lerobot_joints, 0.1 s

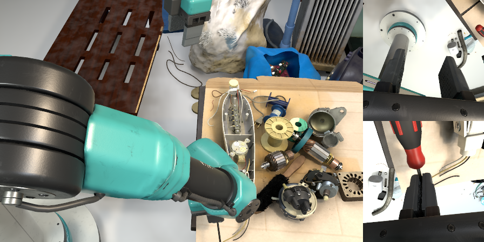R joints 4 60 89 135 -27 -58, 661 -159 75, 17 1 -99, 98 5 17, 3. L joints -15 37 103 -17 53 -122, 595 148 320, -12 -6 -99, 49 -87 0, 50. Camera 579 -504 807, 1 64 -77, 100 -2 0
{"right_j1.pos": 4.0, "right_j2.pos": 59.9, "right_j3.pos": 89.2, "right_j4.pos": 134.5, "right_j5.pos": -26.6, "right_j6.pos": -58.1, "right_grip.pos": 3, "left_j1.pos": -15.2, "left_j2.pos": 36.9, "left_j3.pos": 102.8, "left_j4.pos": -17.5, "left_j5.pos": 52.8, "left_j6.pos": -122.3, "left_grip.pos": 53}

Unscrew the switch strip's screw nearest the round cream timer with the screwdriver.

{"right_j1.pos": 3.2, "right_j2.pos": 60.0, "right_j3.pos": 89.3, "right_j4.pos": 133.2, "right_j5.pos": -27.4, "right_j6.pos": -55.4, "right_grip.pos": 0, "left_j1.pos": -15.2, "left_j2.pos": 36.9, "left_j3.pos": 102.8, "left_j4.pos": -17.5, "left_j5.pos": 52.8, "left_j6.pos": -122.6, "left_grip.pos": 53}
